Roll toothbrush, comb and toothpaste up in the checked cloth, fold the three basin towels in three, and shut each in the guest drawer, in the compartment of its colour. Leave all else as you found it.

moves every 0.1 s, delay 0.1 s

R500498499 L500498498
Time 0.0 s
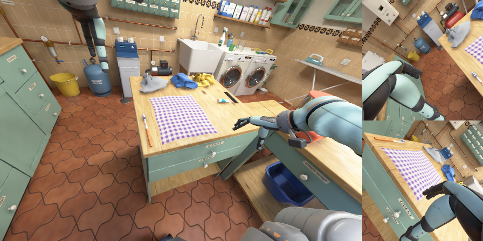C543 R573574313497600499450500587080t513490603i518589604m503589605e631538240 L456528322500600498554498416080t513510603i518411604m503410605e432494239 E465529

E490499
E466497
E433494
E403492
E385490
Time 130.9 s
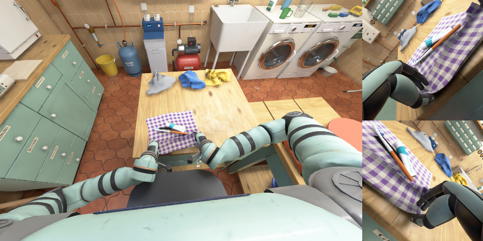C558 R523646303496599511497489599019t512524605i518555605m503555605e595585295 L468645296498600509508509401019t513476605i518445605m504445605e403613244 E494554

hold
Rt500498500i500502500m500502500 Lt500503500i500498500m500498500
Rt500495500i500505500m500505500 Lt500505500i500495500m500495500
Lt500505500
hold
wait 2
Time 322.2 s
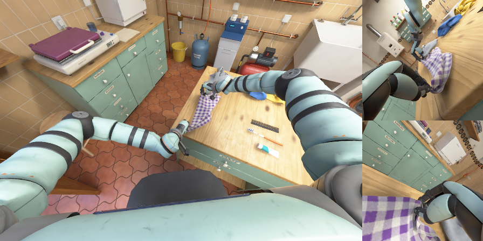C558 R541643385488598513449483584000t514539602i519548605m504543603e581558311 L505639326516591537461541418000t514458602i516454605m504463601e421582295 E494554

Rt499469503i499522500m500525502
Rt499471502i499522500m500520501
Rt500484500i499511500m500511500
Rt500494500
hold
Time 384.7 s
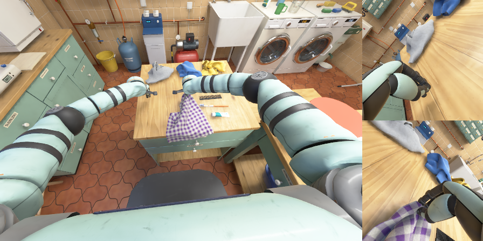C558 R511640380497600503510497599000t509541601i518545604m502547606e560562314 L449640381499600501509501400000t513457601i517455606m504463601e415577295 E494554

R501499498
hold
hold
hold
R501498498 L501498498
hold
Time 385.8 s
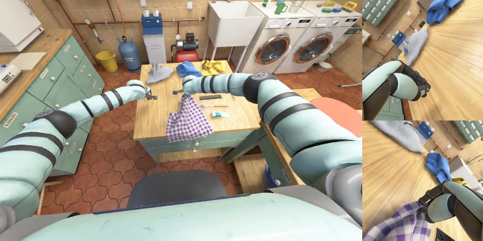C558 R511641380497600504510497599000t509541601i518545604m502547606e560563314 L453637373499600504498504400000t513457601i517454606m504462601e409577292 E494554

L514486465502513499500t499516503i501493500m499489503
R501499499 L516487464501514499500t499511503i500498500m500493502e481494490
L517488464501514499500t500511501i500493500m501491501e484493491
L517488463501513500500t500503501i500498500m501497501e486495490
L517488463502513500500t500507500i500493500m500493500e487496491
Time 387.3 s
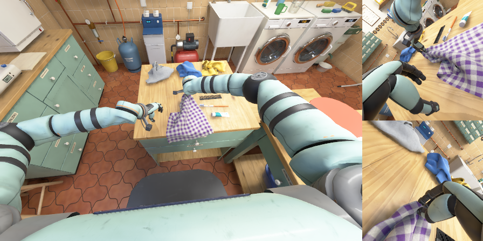C558 R512641380497600504510497599000t509541601i518545604m502547606e560563314 L470625337505599511452512413049t512492604i518430605m503430605e389573280 E494554

L525510506496492502500t501486499i500507500m500504500
L524508506496492502500t500496500i500504500m500504500
L524508506496491502500t500496500i500505500m500505500
L523508506497492501500t500498500i500505500m500505500
L517508504498494501500t500497500i500505500m500505500
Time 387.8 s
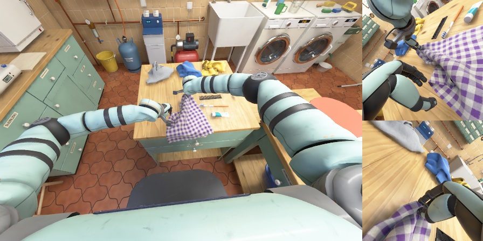C558 R512641380497600504510497599000t509541601i518545604m502547606e560563314 L483632340500600502465502406035t513483604i518436605m503435605e405580288 E494554

L511509502499495501500t500497500i500504500m500505500
L508509502500495500500t500496499i500504499m500502499
L508508501500496500500t500499500i500501500m500502500
L505503500500498500500t500495499i500504499m500502499
L501499500500499500500t501489497i500508498m500504499
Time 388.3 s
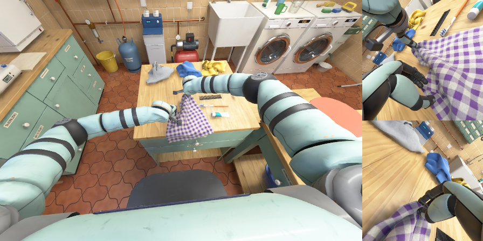C558 R512641380497600504510497599000t509541601i518545604m502547606e560563314 L488637341499600500474500403025t513479604i518442605m503440605e414585290 E494554

L500498499t500499500i500501500m500501500
Lt500504501i500497501e501497502
Lt499507502
L500499499
L501500499t500502500i500498500m500499500
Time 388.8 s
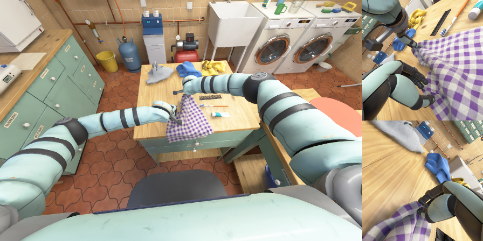C558 R512641380497600504510497599000t509541601i518545604m502547606e560563314 L488637341499600500475500403024t513479604i518442605m503442605e415585291 E494554

L501503500500498500500i500499500
L502507500499496500500t500502500i500499500m500499500
L502509501499496501500
L501509501499496501500
L501507500
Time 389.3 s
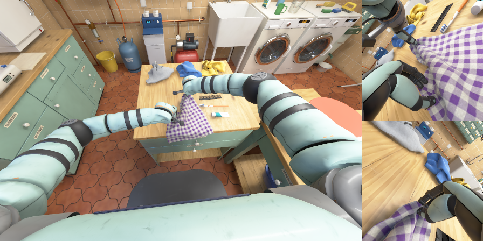C558 R512641380497600504510497599000t509541601i518545604m502547606e560563314 L489641342498600499480498402027t513481604i518441605m503441605e417587291 E494554

L501505499500499500500
L501504499
L501504499
L501503499
L500502499
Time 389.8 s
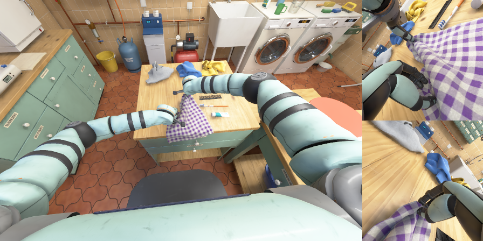C558 R512641380497600504510497599000t509541601i518545604m502547606e560563314 L489645342498600498481498402027t513481604i518441605m503441605e419589290 E494554

L500501499
L500500499
hold
L500499499
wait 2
Lt500497500i500502500m500502500
Lt500494499i500504499m500501500
Lt500498500i500502500m500501500
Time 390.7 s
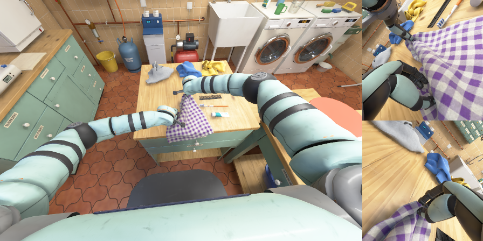C558 R512641380497600504510497599000t509541601i518545604m502547606e560563314 L490646342498600498481498402027t513481604i518441605m503441605e420589290 E494554

Lt501494499i500504499m500502500
Lt501486496i500509498m500505499
Lt503474490i499517494m500509497
Lt503472487i499519493m500510496
Lt503480490m500509497
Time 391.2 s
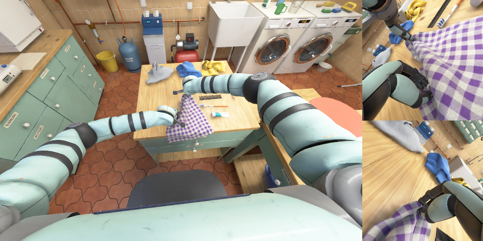C558 R512641380497600504510497599000t509541601i518545604m502547606e560563314 L490646342498600498481498402004t514466601i517451603m503446604e420589290 E494554

Lt503482491i500514494
Lt503482491i500516494m500504500
Lt503481490i500517493m500503500
Lt503480489i500519492m500503499
Lt504479489m501504499
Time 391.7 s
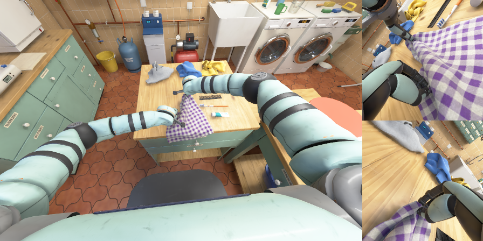C558 R512641380497600504510497599000t509541601i518545604m502547606e560563314 L489646342498600498481498402000t512463601i516451604m503456601e420589290 E494554

Li501520491
Lt505478488
Li501521491m500504499
Lt504479488
Lt503484490m500505498
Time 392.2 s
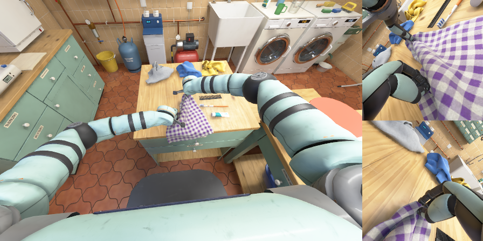C558 R512641380497600504510497599000t509541601i518545604m502547606e560563314 L489646342498600498481498402000t513457599i518457603m504457602e420589290 E494554

Lt504483490
L500498499t500507505i500499502m500500503
L498494500
L496489501t500506504i500501501
L496488501t500502503i500506500m500503501
L496488501t500500502i500506499m500504501
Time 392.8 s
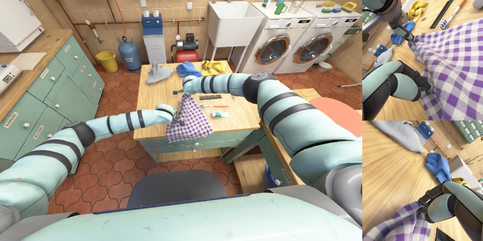C558 R512641380497600504510497599000t509541601i518545604m502547606e560563314 L488643343498600498481498402000t512461603i518455606m504458605e419588290 E494554

L496488501t500499501i500507498m500505500
L496489500t500502500i499503499m500500499e496492504
L497488501
L498488501i499502499m500498499
L499493500t501493497i499509497m500502498
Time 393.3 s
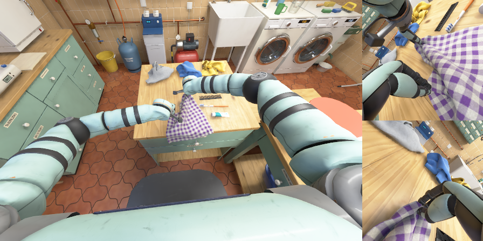C558 R512641380497600504510497599000t509541601i518545604m502547606e560563314 L487637344498600498481498402000t512461604i518455606m504459605e416585291 E494554

Lt502488494i499512495m500504497
Lt502487494i499513495m500505497
Lt502489495i498512495
Lt503484492i497514493m501506497
Lt501497499i498504498m501501499
Lt504485493i498512494m501506497
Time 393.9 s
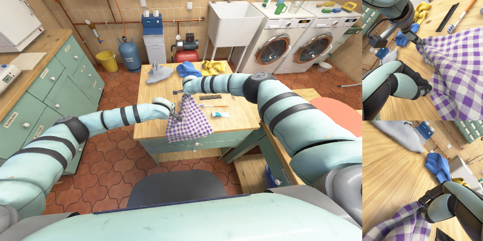C558 R512641380497600504510497599000t509541601i518545604m502547606e560563314 L486636344498600498481498402000t511458603i518460605m503459605e416584292 E494554

Lt504483492i498513494
Lt504482491i497515493m500507496
Lt503486493i498511495m501506497
Lt503491496i498508496m501504498
Lt503492497i499507497
Lt504488495i501510496m501506498
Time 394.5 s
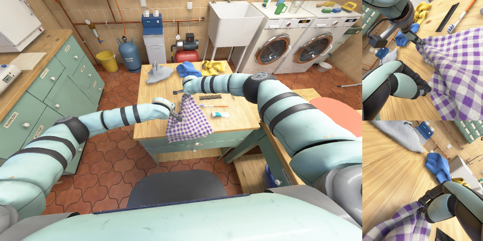C558 R512641380497600504510497599000t509541601i518545604m502547606e560563314 L486636344498600498481498402000t510458603i516460605m503458605e416584292 E494554

Lt504487494m501506497
Lt503492497i499507497m500505498
Lt500506502i498497501m500499500
Lm500499500
hold
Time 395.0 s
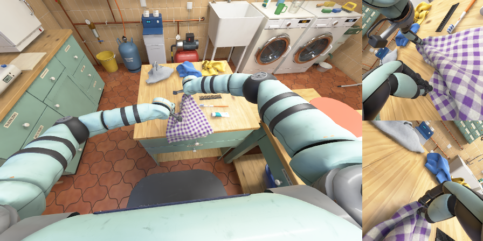C558 R512641380497600504510497599000t509541601i518545604m502547606e560563314 L486636344498600498481498402000t512458603i519461605m503459605e416584292 E494554

Lt501502501i499501500m500501500
Lt502499500i499503499
Lt502496498i499505498m500503499
Lt502497499
Lt502499500i499503499m500502499
Lt502496498i499504498m501503498
Lt502497499i499503499m501502499
Lt502498499
Lt503491496i499507497m500505498
Lt502496498i499504498m500503498
Lt502498500i499503499m500502499
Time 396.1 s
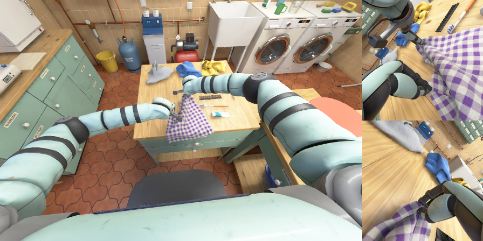C558 R512641380497600504510497599000t509541601i518545604m502547606e560563314 L486636344498600498481498402000t511458603i518461605m503458605e416584292 E494554

Lt502496499i499503499m501503499
L501500499t502500500i500501500m500500499
L502501500500499500500t502503501i500499500
L502502500t502512501i500492500m500493500
L503502499499499500500t502509502i500494501m500499500
L504502499499498500500t502512501i500492500m500494500
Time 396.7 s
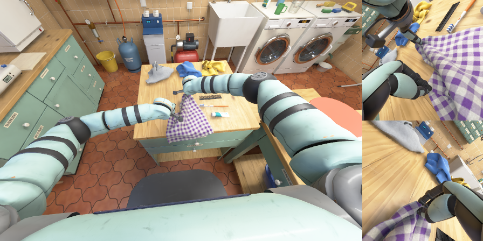C558 R512641380497600504510497599000t509541601i518545604m502547606e560563314 L487637344498600498482498402000t511459603i518459605m503457605e417585292 E494554

L503502499t502507502i500496501m500498500
L503503499500499500500t501508501i500493500m500493500
L503503499t500511500i500489500m501489500
L503503499t500516500i500484500m501486500
L503504499t500517500i500484500m500484500
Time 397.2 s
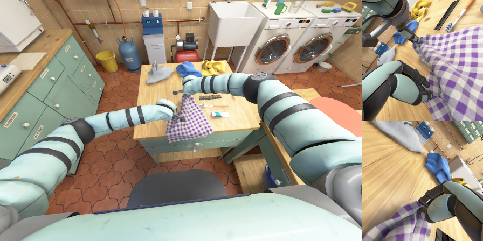C558 R512641380497600504510497599000t509541601i518545604m502547606e560563314 L489640344498600497484497401011t513472605i518449605m503449605e419586292 E494554

L502504499t500512500
L501504499m500493500
L501505499
L501505500
L501504500
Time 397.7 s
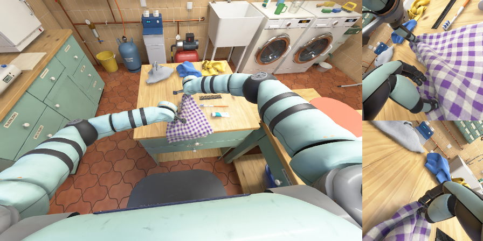C558 R512641380497600504510497599000t509541601i518545604m502547606e560563314 L490643344498600497484497401043t512488604i518433606m503433605e421588291 E494554

L501503499
L500502499
L500502499
L500503499
L499503499
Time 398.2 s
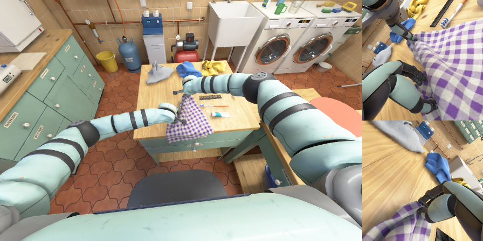C558 R512641380497600504510497599000t509541601i518545604m502547606e560563314 L490646344499600497484497401043t512489604i518433605m504433605e422589291 E494554

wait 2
Li500499500
Lt500498500i500501500m500501500
L500499498t500497500i500502500
L500499496t501487499i500508499m500504500
L500499496t502475494i499516497m500508498
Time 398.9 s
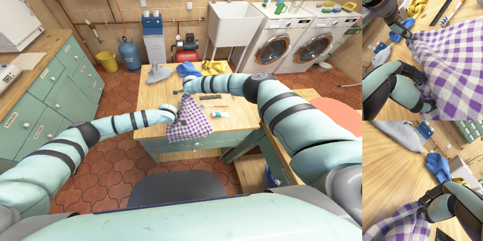C558 R512641380497600504510497599000t509541601i518545604m502547606e560563314 L490646344499600497484497401041t513487604i518434605m504433605e422589290 E494554

L500499496t503465487i499524493m500513497
L501499496t503469487i499522493m500514497
L501498496i500515495m500512498
L501498496t502488495i500512496
L500498496i500514495m500505499
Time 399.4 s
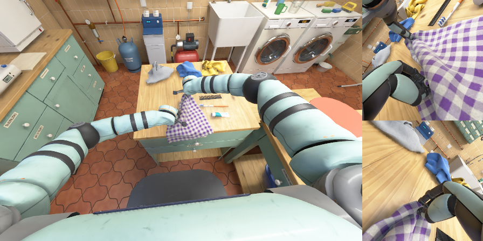C558 R512641380497600504510497599000t509541601i518545604m502547606e560563314 L490647342498600497484497401000t514458597i518451602m504450602e421590290 E494554

L500499496t502488495i499515494m500505499
L500499496i498516494
L500499496t502485492i498518492m500505499
L499499497t503485492i499519492
L499499498t504486493m500503500
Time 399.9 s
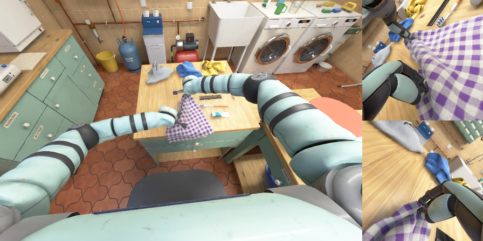C558 R512641380497600504510497599000t509541601i518545604m502547606e560563314 L490647341498600497484497401000t512457598i516451604m504455601e421590289 E494554

Lt503489494i500517493
Lt502489495
Lt502491496i497514494m500502500
Li495509496
Lt503484491i495514493m501506498
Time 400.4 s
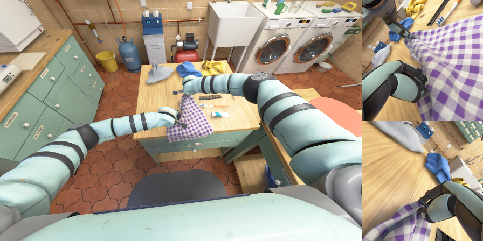C558 R512641380497600504510497599000t509541601i518545604m502547606e560563314 L490647340498600497484497401000t513454598i521457603m503456602e421591289 E494554

Lt505483489i497516491
Li499518490m501508496
Lt505483489
hold
Li498517490
Li498518490
Lm501509496
Li499513493
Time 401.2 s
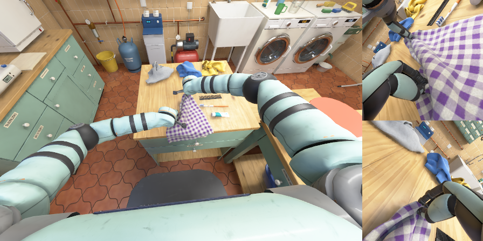C558 R512641380497600504510497599000t509541601i518545604m502547606e560563314 L490647340498600497484497401000t513450597i518462601m503456603e421591289 E494554

hold
L500498499t504487491i499510494m500508496
L499495499t504488493i499509495m500507497
L499492500t504489493
L499490500e499493505
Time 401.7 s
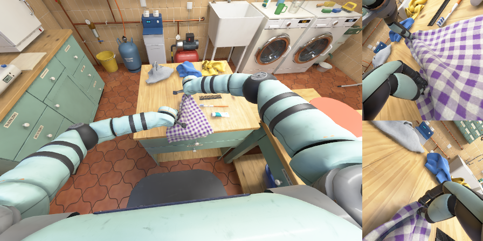C558 R512641380497600504510497599000t509541601i518545604m502547606e560563314 L490646340498600497484497401000t513451598i517464601m504457603e420590289 E494554

L499490500t503489493
L499490501i499508496
L499490501t503490494
L499490500m500506497
L499491499
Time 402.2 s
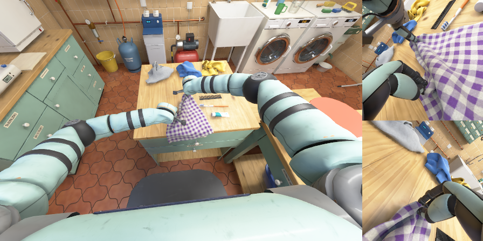C558 R512641380497600504510497599000t509541601i518545604m502547606e560563314 L489641341499600497484497401000t513451598i517464601m504457604e419587291 E494554

hold
L500497499
hold
hold
hold
R500492497499500500500 L491493502499499500500
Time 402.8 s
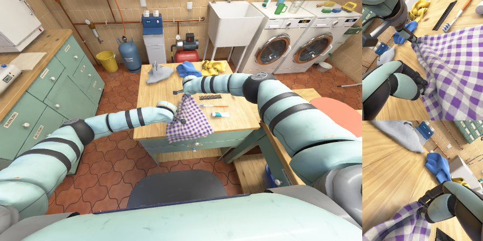C558 R512641380497600504510497599000t509541601i518545604m502547606e560563314 L489639341498600497484497401000t512451598i517464601m503457604e419587291 E494554

R501485495498500500500 L481486504499498500500
R501483494498500500500 L478484504499498500500
R500483494498500500500 L479484503499498500500
R500483495498500500500 L479484503499498500500
R501483495498500500500 L479485502499498501500
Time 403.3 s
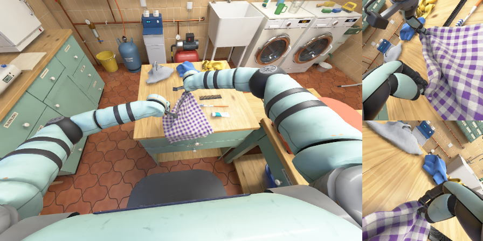C558 R512634378497600500510500599000t509541601i518545604m502547606e563558315 L479633344499600495488495401000t512451598i517464601m503457604e412583291 E494554

R502483495497500500500 L478484502499498501500
R501484494497500500500e503487501 L479483502499498500500
R501483493498500500500 L480483502
R500482491498500500500 L481482502499498500500e487484499
R501480486497499500500 L486480497498498500500
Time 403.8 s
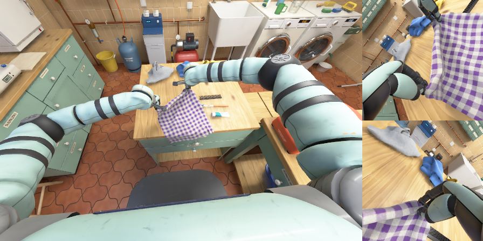C558 R512625375497600496510504599000t509541601i518545604m502547606e566551315 L467624345499600493491493401000t512451598i517464601m503457604e402577289 E494554

R502478481496499500500 L491479491497499501500
R502475477496499500500 L493478488496499501500
R502475475496499500500 L493477489496498500500
R502476475496499500500 L493477489496498500500
R502478475496499500500 L492477489496499501500
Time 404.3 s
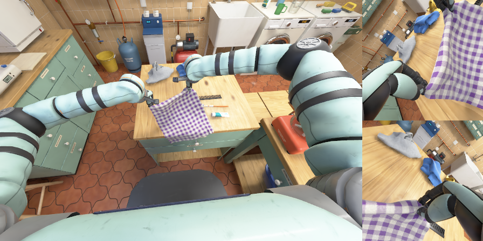C558 R513613364497599490508510599000t509541601i518545604m502547606e573541315 L462613341499599488494488401000t512451598i517464601m503457604e396568289 E494554

R502480476496499500500 L493477490497499501500
R502481477496499500500 L493477491497498500500
R503479477496499500500 L493478490496498500500
R504477477496499500500 L493478489496499500500
R503476476496499500500 L494478489496499500500
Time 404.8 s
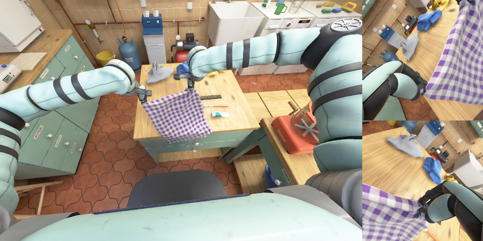C558 R514602351496599484506516599000t509541601i518545604m502547606e580532312 L458601335499598481497481402000t512451598i517464601m503457604e392559288 E494554

R502475475496499500500 L495479488496498501500
R502476474496499499500 L497479486497499500500
R502477472496499499500 L500479484497500500500
R502477472497499500500 L501478483
R502477474497499500500 L501478483498499500500
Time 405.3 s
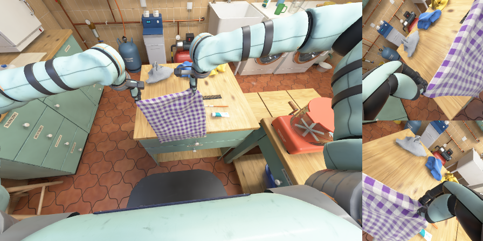C558 R515589337497598478504522597000t509541601i518545604m502547606e584522308 L456590328499597476499476403000t512451598i517464601m503457604e389549287 E494554

R502479475497500500500 L500477482497499500500
R503479476497500500500 L500477482497500500500
R503477476497499500500 L500478482497500500500
R502476475497499499500 L500478482497500500500
R502477475497499499500 L500478482497500500500
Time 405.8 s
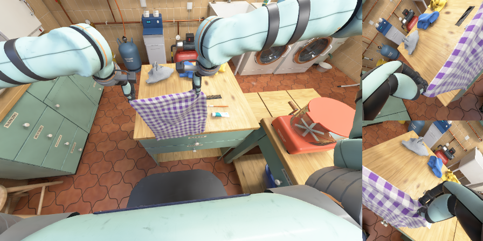C558 R516577324497596474503526596000t509541601i518545604m502547606e588513303 L455578318499596472500472404000t512451598i517464601m503457604e387537285 E494554

R501478475497499500500 L501478482497499500500e500484497
R501478474497500500500e502493494 L502478483e501485497
R501481476497500500500e501484489 L502481485498500500500
R501496486 L501497491498500500500
R500513496 L500513497
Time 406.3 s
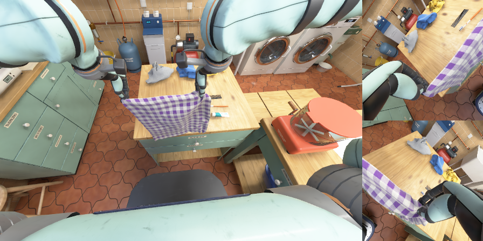C558 R516567311497595470502530595000t509541601i518545604m502547606e590504297 L456568310499595468500468405000t512451598i517464601m503457604e386528282 E494554

R499521501 L500520501
R500522503 L501521502
R501521502 L501521502
R502519499 L500519500
R502511498 L500511498
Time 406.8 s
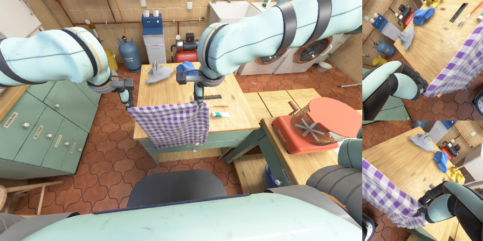C558 R516579311498595469502531595000t509541601i518545604m502547606e588508300 L456580310499594467500467406000t512451598i517464601m503457604e386534283 E494554

hold
hold
hold
hold
hold
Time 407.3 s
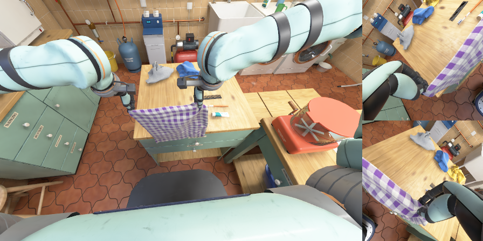C558 R516581311498595469502531595000t509541601i518545604m502547606e588510301 L456582310499595467500467405000t512451598i517464601m503457604e386537284 E494554

hold
hold
hold
hold
hold
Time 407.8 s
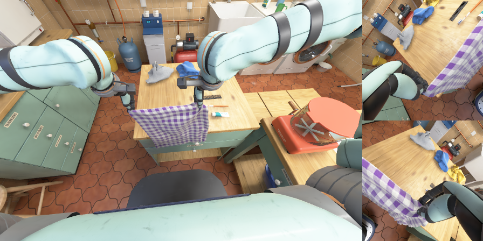C558 R516581311497595469502531595000t509541601i518545604m502547606e588510301 L456582310499595467500467405000t512451598i517464601m503457604e386537283 E494554

hold
hold
hold
hold
hold
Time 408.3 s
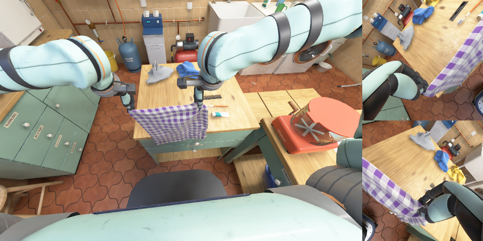C558 R516581311497595469502531595000t509541601i518545604m502547606e588510301 L456582310499595467500467405000t512451598i517464601m503457604e386537283 E494554

hold
hold
hold
hold
hold
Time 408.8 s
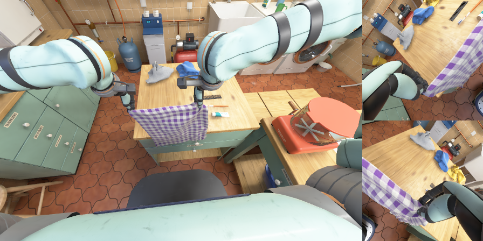C558 R516581311497595469502531595000t509541601i518545604m502547606e588510301 L456582310499595467500467405000t512451598i517464601m503457604e386537283 E494554

hold
hold
hold
hold
hold
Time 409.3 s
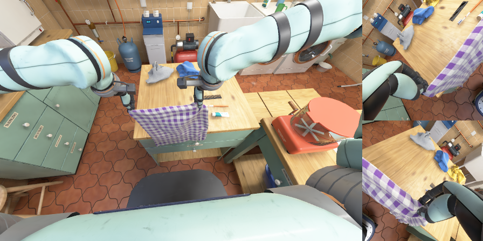C558 R516581311497595469502531595000t509541601i518545604m502547606e588510301 L456582310499595467500467405000t512451598i517464601m503457604e386537283 E494554

hold
hold
R499504507502499500500 L500503509501500500500
R498509516503500500500 L499508518503500500500
R498510520503500500500 L498510521504500500500e502517504
